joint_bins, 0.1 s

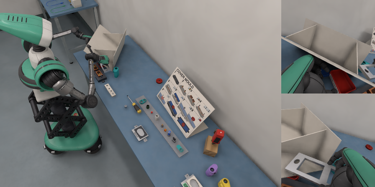R joints 34 22 -42 127 17 -91 67, 448 5 138, 4 38 -92, 100 -9 0, 35, tips 14 11 124, 14 79 125, 6 45 62, -10 43 56, -22 42 51. L joints -4 56 8 106 106 -53 9, 461 264 124, -7 -81 -58, -100 8 0, 30, tips 15 -16 124, 15 -78 125, 6 -43 74, -10 -40 66, -21 -39 60. Torso joints 254. Base. Camera 63 -1198 1237, 34 54 -77, 85 -52 1

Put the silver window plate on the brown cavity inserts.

126 126 120 130 123 130 128 54 128 128 128 128 128 128 128 128 128 128 128 128 128 128 128 128 128 128 128 128 128 128 79 128 128 128 128 128 128 128 128 128 128 128 128 128 128 128 128 128 128 128
